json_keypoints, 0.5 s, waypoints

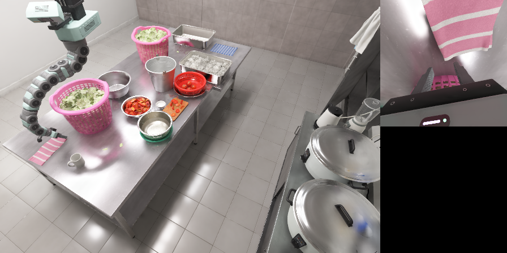R 487 -191 850, -49 11 -86, -22 -98 0, 54. Base. Camera 1411 1103 2255, -66 -13 -74, -19 98 0
{"arm": {"points": [545.6, -204.0, 953.6, 495.0, -154.6, 849.7, 478.5, -227.3, 849.9]}, "base": [0.0, 0.0, 0.000]}

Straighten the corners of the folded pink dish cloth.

{"arm": {"points": [535.8, -203.6, 942.3, 490.6, -171.6, 833.8, 481.3, -212.6, 833.7]}}
